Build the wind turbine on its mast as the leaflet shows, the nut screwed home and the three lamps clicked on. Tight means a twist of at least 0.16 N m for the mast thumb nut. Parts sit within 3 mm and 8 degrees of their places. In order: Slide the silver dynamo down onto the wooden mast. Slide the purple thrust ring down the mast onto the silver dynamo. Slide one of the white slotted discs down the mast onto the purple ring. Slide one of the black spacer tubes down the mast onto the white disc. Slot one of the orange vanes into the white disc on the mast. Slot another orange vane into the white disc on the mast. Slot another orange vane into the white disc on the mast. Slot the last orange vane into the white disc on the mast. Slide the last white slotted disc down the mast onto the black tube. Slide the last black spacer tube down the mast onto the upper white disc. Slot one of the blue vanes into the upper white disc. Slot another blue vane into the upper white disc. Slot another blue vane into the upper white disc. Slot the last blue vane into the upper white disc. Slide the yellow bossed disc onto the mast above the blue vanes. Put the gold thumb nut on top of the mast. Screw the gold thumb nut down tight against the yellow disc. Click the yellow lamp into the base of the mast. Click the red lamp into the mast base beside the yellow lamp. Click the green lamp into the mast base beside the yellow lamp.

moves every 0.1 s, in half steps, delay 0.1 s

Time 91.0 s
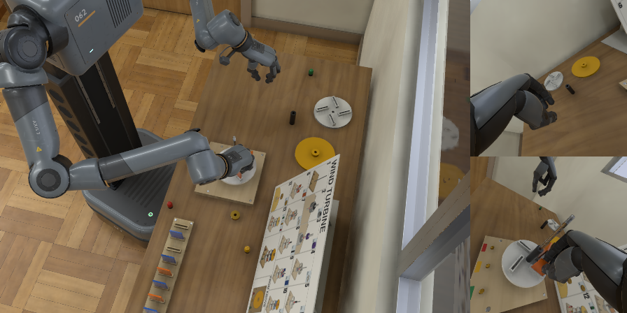C560 R500805414506599509570490571000t517539623i524554624m506553624r486543556e395751382 L519795490502600500401502513014t517468623i525438624m506437624r487460567e462757575

Rt500499500i500501500m500501500
R500502500500498500500t500499500
Rt500499500i500501500m500501500
Rt500499500i500502500m500502500
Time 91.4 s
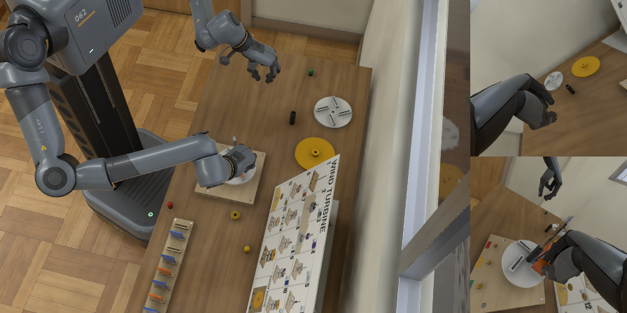C560 R501806414505599509566489574002t517537623i524556625m506555624r486543556e396751382 L519795490502600500401502513014t517468623i525438624m506437624r487460567e462757575

Rt500497500i500504500m500504500
Rt500496500
Rt500497500m500504500r500499502
Ri500501500r500498506
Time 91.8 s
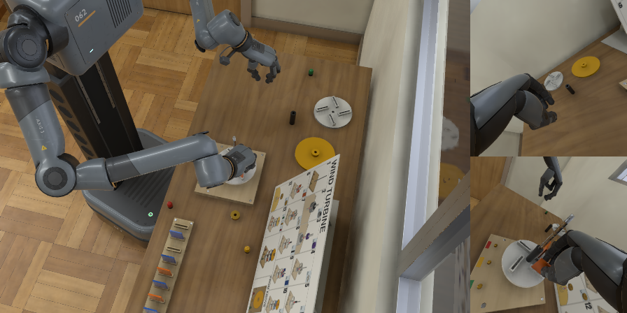C560 R501806414505599509567490574009t517533623i525560625m506559624r486543557e396751383 L519795490502600500401502513014t517468623i525438624m506437624r487460567e462757575

Ri500501500m500502500r500497506
R500492500r500498507
R502476498t500499501
R506460489500504500500r500500503
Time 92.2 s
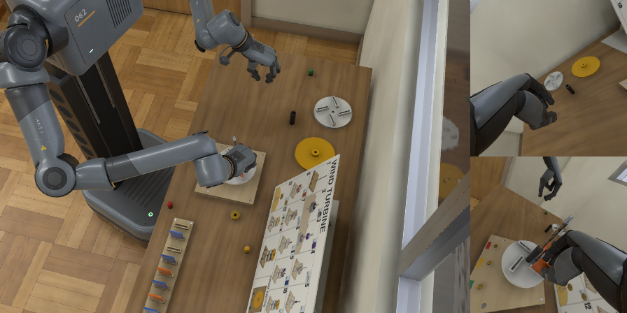C560 R501804414505599509567490574011t517533623i525561625m506561624r487540565e396750382 L519795490502600500401502513014t517468623i525438624m506437624r487460567e462757575

R516454468500512500500r500500502
R512464449500526500500
R482490438500548500500
R453510438500566500500
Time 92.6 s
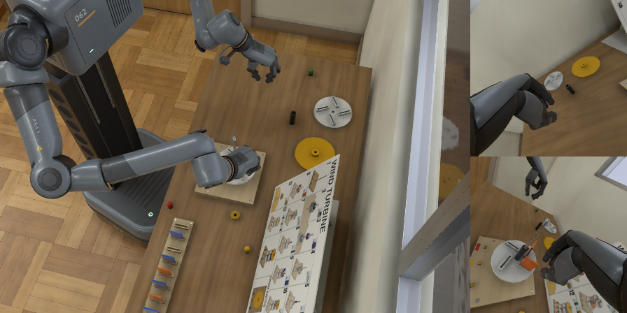C560 R502797405507599508580490559012t517532624i525561625m506561624r487540567e391749379 L519795490502600500401502513014t517468623i525438624m506437624r487460567e462757575

R439514440500572498500
R438512443498572498500e399534528
R440514442498574498500e409544546
R442516444500574500500
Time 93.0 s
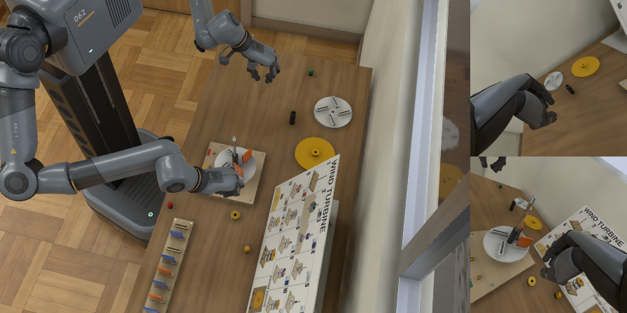C560 R489800392511599503599489509012t517532624i525561625m506561624r487540567e370755384 L518795490502600500401502513014t517468623i525438624m506437624r487460567e462757575

R440516442500574500500
R438516443498574500500
R436516443496574501500
R438516443498572500500
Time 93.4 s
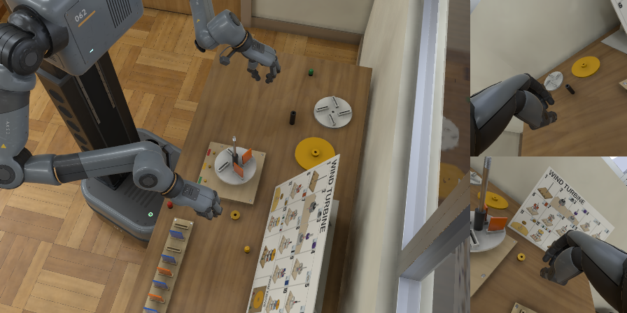C560 R475803379511599497589489456012t517532624i525561625m506561624r487540567e359764399 L519795490502600500401502513014t517468623i525438624m506437624r487460567e462757575

R440516444498574500500
R442518442498574502500
R441520440498574502500
R441518440498574502500
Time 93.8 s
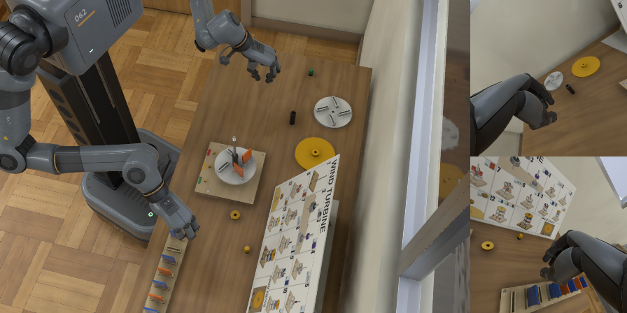C560 R462806366508599492554489416012t517532624i525561625m506561624r487540567e358771412 L519795490502600500401502513014t517468623i525438624m506437624r487460567e462757575

R441518440498574502500e529518533
R441518440498574502500e535514522
R444518444498572502500
R450516453500562502500
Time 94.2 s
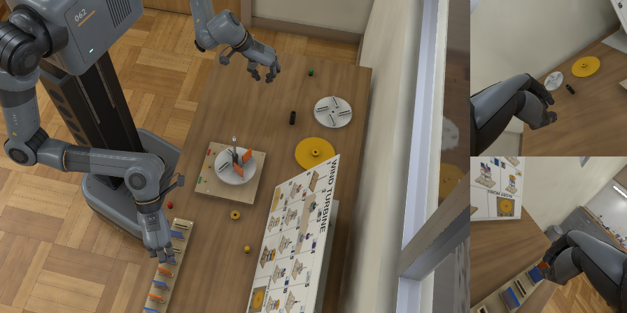C560 R450809354502599489503489401012t517532624i525561625m506561624r487540567e364774418 L519795490502600500401502513014t517468623i525438624m506437624r487460567e462757575

R463510465500548502500
R475506478501532504500
R488504490500516502500
hold
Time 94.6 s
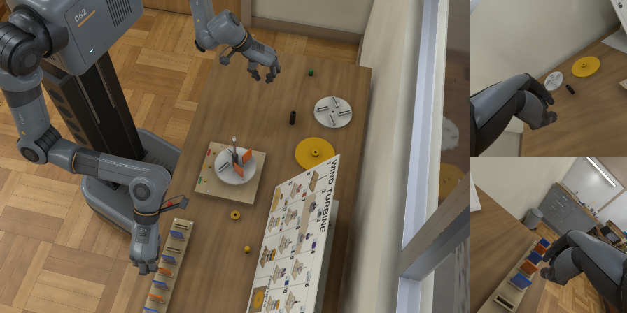C560 R443811348499599489478489403012t517532624i525561625m506561624r487540567e370775419 L519795490502600500401502513014t517468623i525438624m506437624r487460567e462757575

hold
hold
R508512498
R515524495498500502500
R521532494
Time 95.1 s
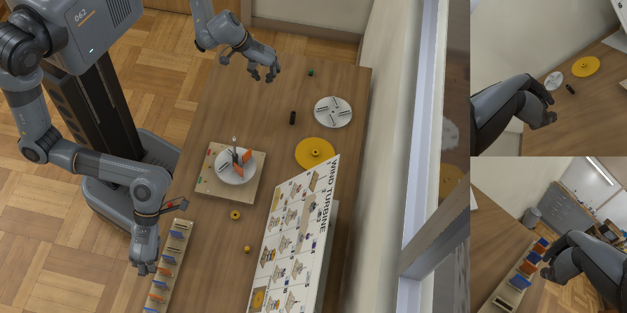C560 R444813348498599489478489403012t517532624i525561625m506561624r487540567e371775419 L519795490502600500401502513014t517468623i525438624m506437624r487460567e462757575

R523534493
R518530497
R508522500
R502512502
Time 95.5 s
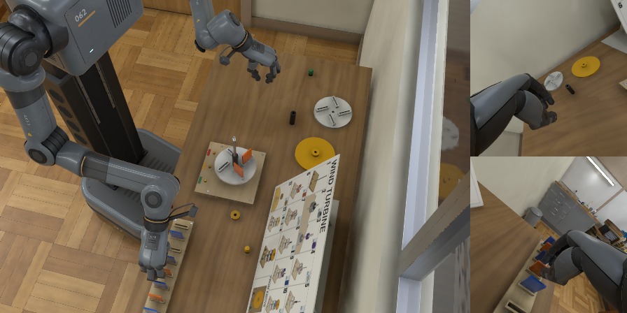C560 R448819347497599488478488403012t517532624i525561625m506561624r487540567e375776418 L519795490502600500401502513014t517468623i525438624m506437624r487460567e462757575

hold
hold
Rt500504500i500497500m500497500
Rt500506500i500495500m500495500
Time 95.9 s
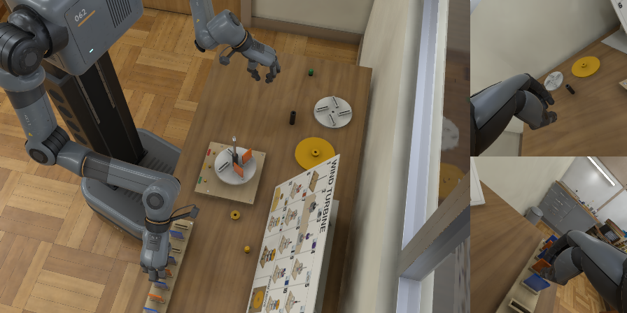C560 R449820347498599488478488403010t517533624i525560625m506560624r487540567e375776418 L519795490502600500401502513014t517468623i525438624m506437624r487460567e462757575

Rt500506500i500495500m500495500
Rt500506500i499495500m500495500
Ri499494500m500495500
Rt501507497i500496498m500497498
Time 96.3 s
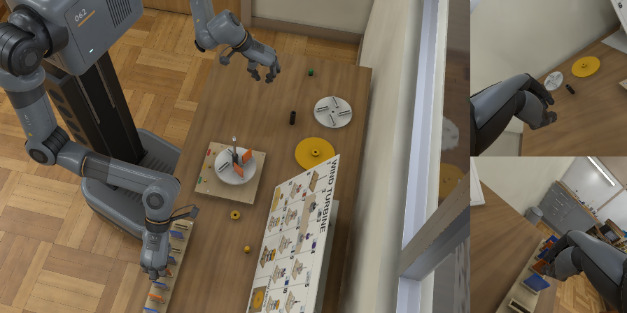C560 R449820347498599488478488403001t517538625i524555626m506555625r487540567e375776418 L519795490502600500401502513014t517468623i525438624m506437624r487460567e462757575

Rt502520491i499491495m500492495r500500498
Rt504532484i499486493m500487492r500500497
Rt505533483i499483492m500486492r500500497
R500496500r500500497
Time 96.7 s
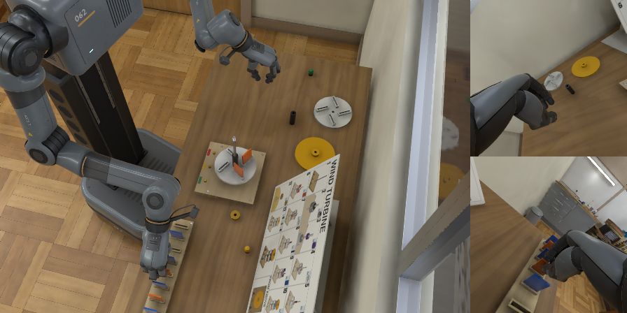C560 R449820347497599488478488403000t517540623i524555624m506554624r487540564e375776418 L519795490502600500401502513014t517468623i525438624m506437624r487460567e462757575

R500482500m500485492r500500497
R500468502r500500497e497498493
R503454506500498500500r500500497
R506442511500496500500
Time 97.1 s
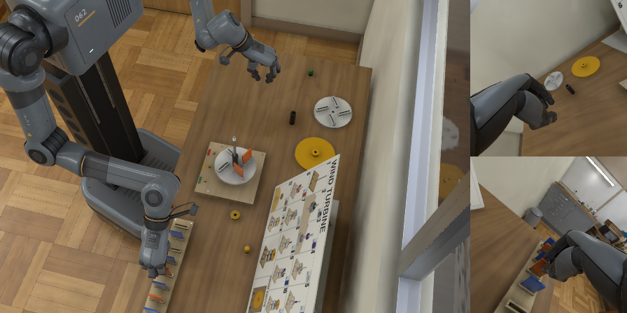C560 R449814347498599488478488403000t517540623i524555624m506554624r487540560e374775417 L519795490502600500401502513014t517468623i525438624m506437624r487460567e462757575

R512424520500490500500r500501497
R519414533500484500500
R530428557500476500500
R538450580502468500500r500501499e495502507
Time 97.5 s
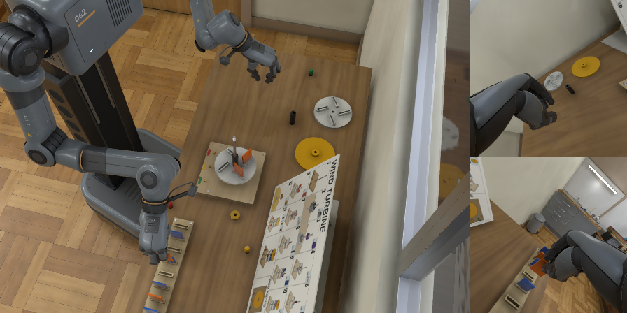C560 R453798355499599488490488401000t517540623i524555624m506554624r487541557e374775418 L519795490502600500401502513014t517468623i525438624m506437624r487460567e462757575

R545474593500462502500e489502508
R549492594500460502500e490502510
R552500598502458500500e492502514
R550500600502458500500e496502511
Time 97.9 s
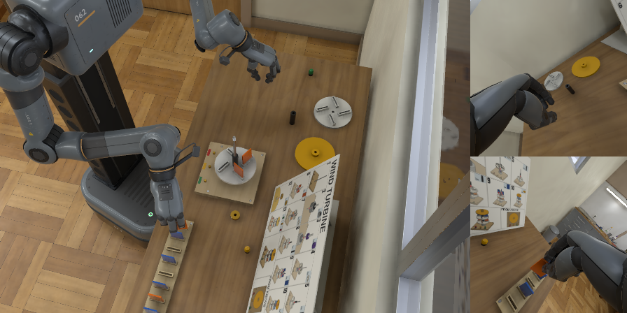C560 R464794375502599488519488403000t517540623i524555624m506554624r487542557e372776420 L519795490502600500401502513014t517468623i525438624m506437624r487460567e462757575

R548500601500458500500e500502508
R548500601500460500500e505502507
R550500600502458500500e511502504
R552498598502458500500e517502503
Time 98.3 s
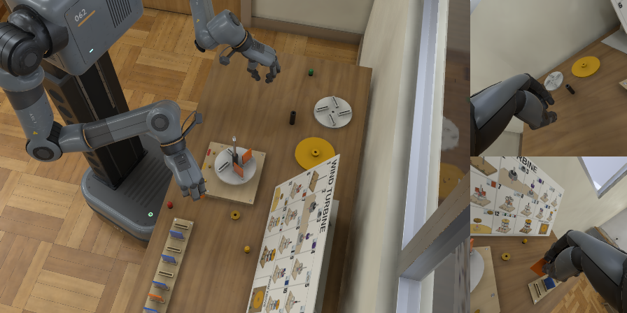C560 R475794397505599489548488413000t517540623i524555624m506554624r487542557e374776421 L519795490502600500401502513014t517468623i525438624m506437624r487460567e462757575

R549496596502460500500e521502502
R547496593502462500500e523500502
R542508579502470500500e525500503
R538522558502482500500
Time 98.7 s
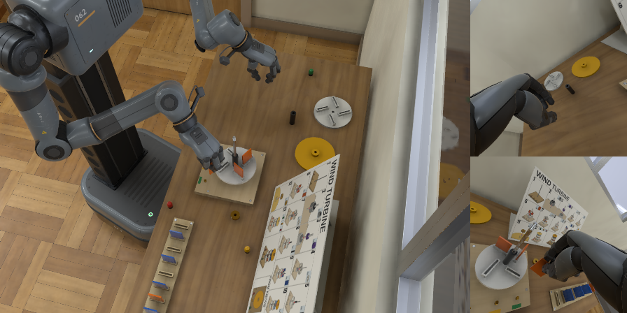C560 R485794416508599491570488429000t517540623i524555624m506554624r487542557e379776422 L519795490502600500401502513014t517468623i525438624m506437624r487460567e462757575

R525530534
R513530514502498498500
R503520504
hold
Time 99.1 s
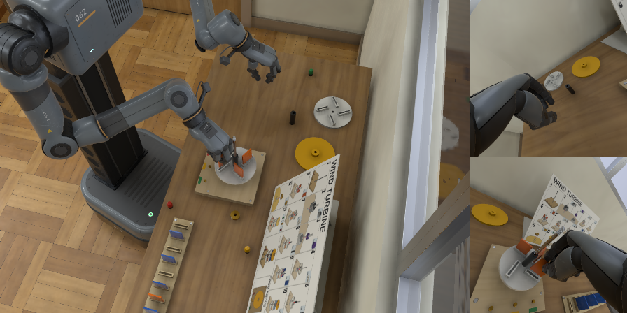C560 R489800421509599492572488431000t517540623i524555624m506554624r487542557e381777423 L519795490502600500401502513014t517468623i525438624m506437624r487460567e462757575

hold
R500500498
hold
R500506500500500502500
R500512502
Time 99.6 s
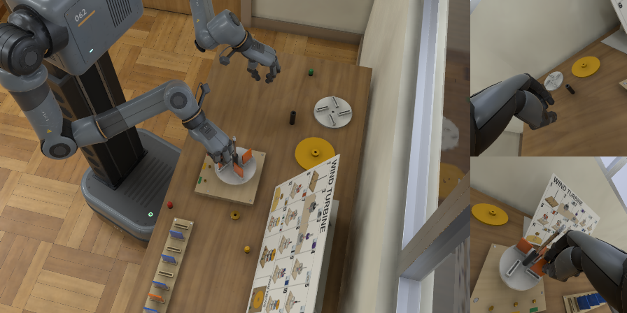C560 R488800421509599492572489431000t517540623i524555624m506554624r487542557e380777423 L519795490502600500401502513014t517468623i525438624m506437624r487460567e462757575

R500514502500500502500
R500512500
R500508500
R500504498
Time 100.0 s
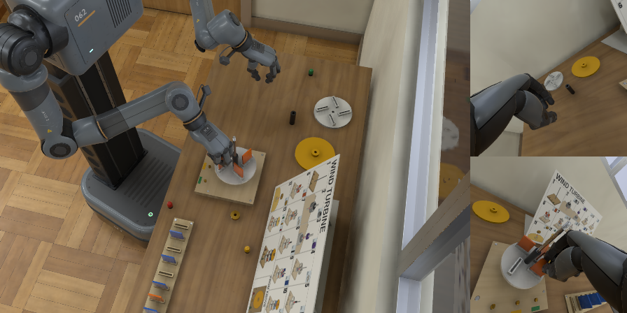C560 R489803421507599493572490431000t517540623i524555624m506554624r487542557e380777424 L519795490502600500401502513014t517468623i525438624m506437624r487460567e462757575

R500502500
R502502502
R501500504
R499500504
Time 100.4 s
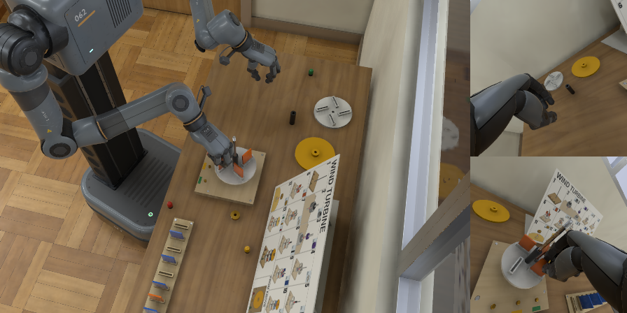C560 R489804421507599493572490431000t517540623i524555624m506554624r487542557e380777424 L519795490502600500401502513014t517468623i525438624m506437624r487460567e462757575

R498500500
R498500498
R500504498
R502506500
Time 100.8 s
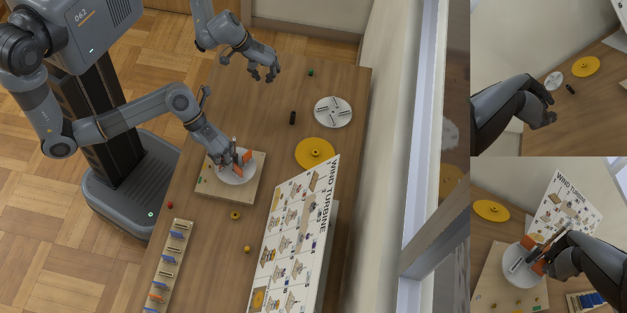C560 R488804421507599493572490431000t517540623i524555624m506554624r487542557e380777424 L519795490502600500401502513014t517468623i525438624m506437624r487460567e462757575

hold
Rt506531484i499482491m500485491r500501500
hold
hold
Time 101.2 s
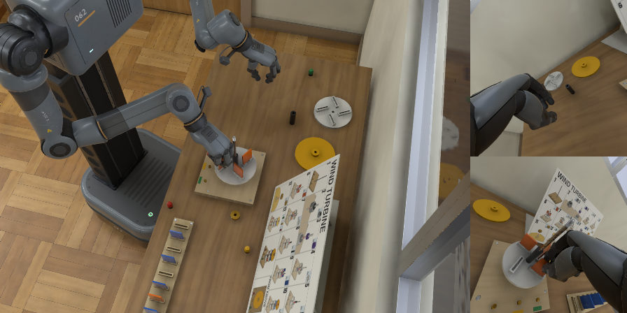C560 R489804421507599493572490431000t517540623i524555624m506554624r486542557e380777424 L519795490502600500401502513014t517468623i525438624m506437624r487460567e462757575

R500502500
R500504498500498500500
R501502494500486500500
R502500491500472500500
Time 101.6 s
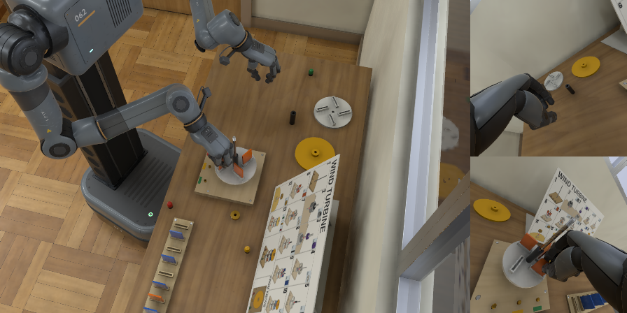C560 R489805421507599493575490434000t517540623i524555624m506554624r486543557e379777422 L519795490502600500401502513014t517468623i525438624m506437624r487460567e462757575

R504500487500460500500
R507500484500452500500e480482437
R511500484500444498500
R511500484500440500500
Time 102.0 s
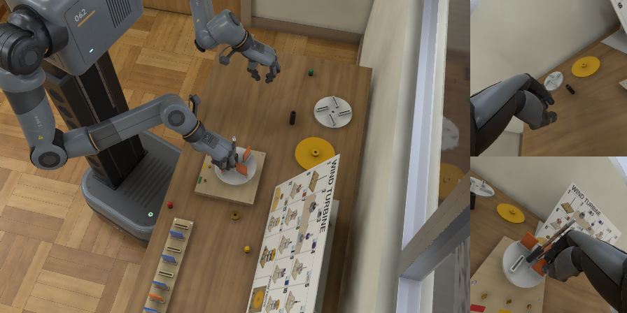C560 R490805418510599495593489464000t517540623i524555624m506554624r486543557e376773410 L519795490502600500401502513014t517468623i525438624m506437624r487460567e462757575

R513500483502436500500
R517498484502432500500
R520498486502430500500
R520498490502432500500
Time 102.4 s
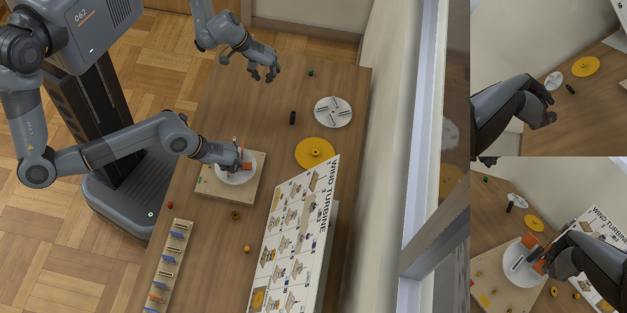C560 R494805415510599500599490512000t517540623i524555624m506554624r486543557e377762392 L519795490502600500401502513014t517468623i525438624m506437624r487460567e462757575

R521498492502436500500
R521500494500438500500
R520500498500442500500
R518498499502448500500
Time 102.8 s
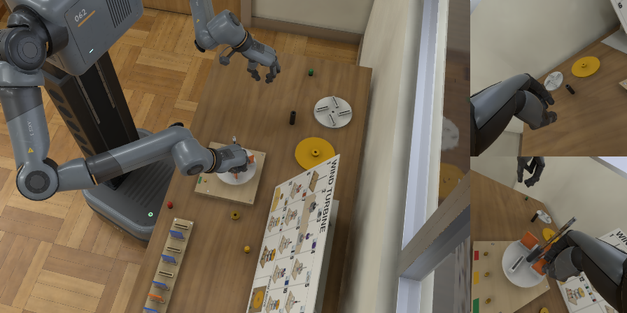C560 R498805414509599504583490555000t517540623i524555624m506554624r486543557e388749379 L519795490502600500401502513014t517468623i525438624m506437624r487460567e462757575

R515498501502456502500
R511498504502464502500t504524489i499486494m500489494
R507500503500478500500t501508497i500495498m500496498
R502502500t500499500i500501500m500501500
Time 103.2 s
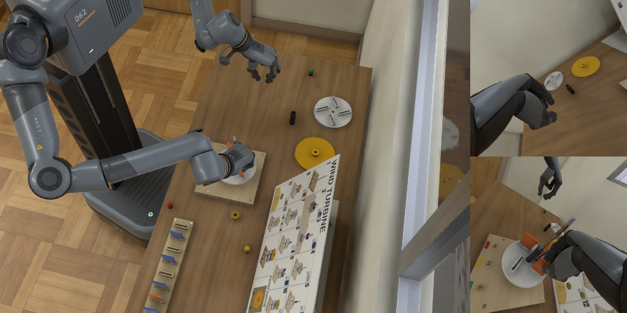C560 R501805415508599507566489574000t517540623i524555624m506554624r486543557e396744377 L519795490502600500401502513014t517468623i525438624m506437624r487460567e462757575

Rt500499500i500501500m500501500
Rt500499500i500502500m500502500
Rt500499500i500502500m500502500
Rt500496500i500504500m500504500
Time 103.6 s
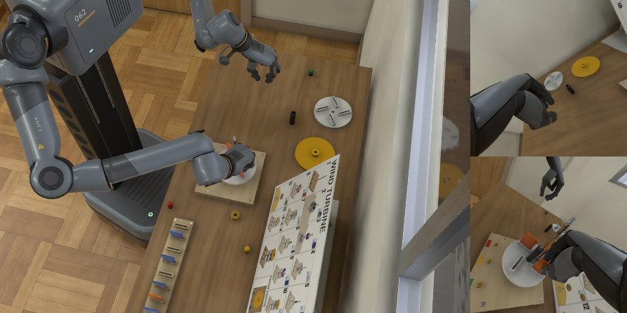C560 R500805415508599507566489575003t517537623i524558624m506557624r486543557e396744377 L519795490502600500401502513014t517468623i525438624m506437624r487460567e462757575

hold
Rt500497500i500501500r500499504
R500496500t500498500i500501500m500501500r500498506
R502478498m500501500r500498507
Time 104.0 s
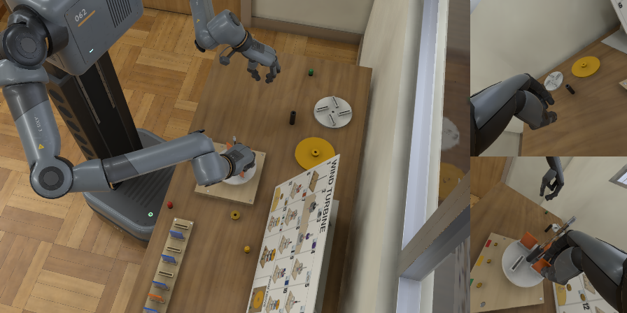C560 R501805415508599507566489574010t517534623i525560624m506560624r487541560e396744377 L519795490502600500401502513014t517468623i525438624m506437624r487460567e462757575

R506462491500502502500r500499505
R514456469502510502500r500500504
R514464446502524500500r500500502
R486484427500546500500
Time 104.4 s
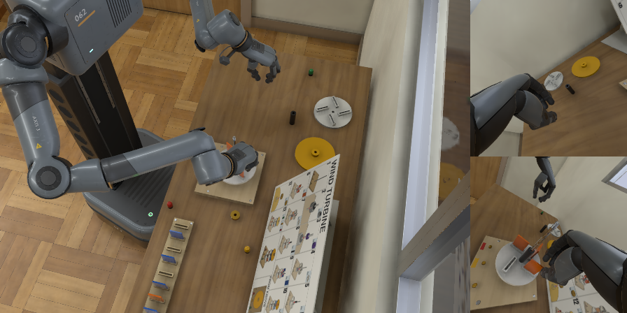C560 R503797408508599507572489568011t517533623i525561624m506561624r487541566e396741375 L519795490502600500401502513014t517468623i525438624m506437624r487460567e462757575

R453506424500564500500
R434516425500572500500
R433516429500574500500
R433516428500574498500
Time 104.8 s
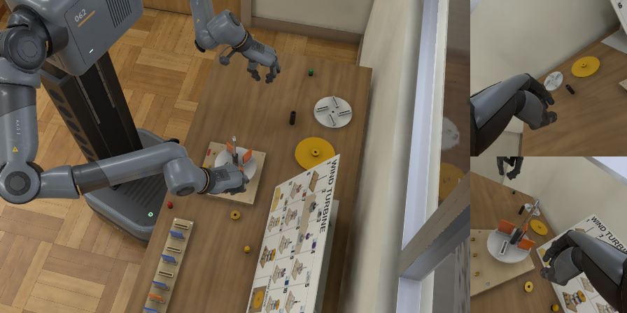C560 R491799392510599503596490525011t517533623i525561624m506561624r487540566e375743374 L518795490502600500401502513014t517468623i525438624m506437624r487460567e462757575

R432516426500574498500
R434516425500574500500
R436516425500574500500
R436516425498574500500
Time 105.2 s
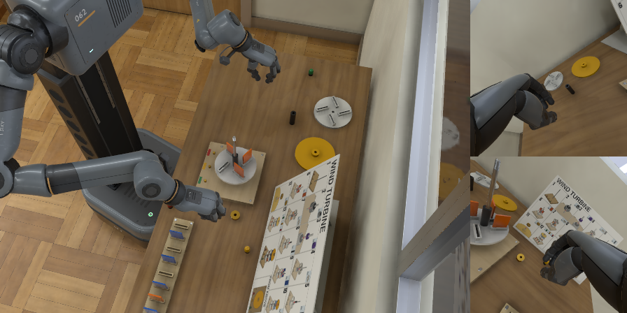C560 R477802375511599498595489471011t517533623i525561624m506561624r487540566e358751384 L519795490502600500401502513014t517468623i525438624m506437624r487460567e462757575

R436516425498574500500
R436518425498576500500
R436518425498574502500
R436518423498574502500
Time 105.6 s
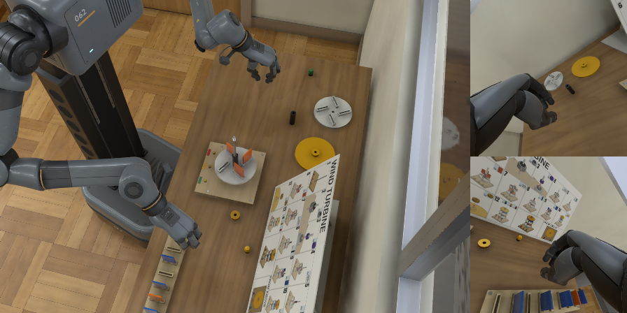C560 R463805359508599493566489426011t517533623i525561624m506561624r487540566e353760395 L519795490502600500401502513014t517468623i525438624m506437624r487460567e462757575

R438516420498574500500
R436518423498576500500e523526526
R436516425500576502500e530522517
R440516430500570502500e537518511
